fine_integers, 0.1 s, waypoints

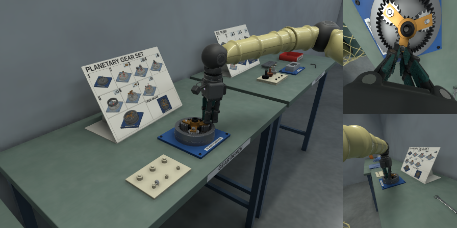R 700 -166 78, 0 0 -100, 77 -64 0, 12. Base. Camera 292 634 530, 53 -72 -44, -81 -59 0
69952,-16552,7794,28420,13275,-7,1187,0,0,0

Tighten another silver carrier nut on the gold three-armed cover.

69643,-15939,7797,30598,6927,-23,0,-43,4,-5
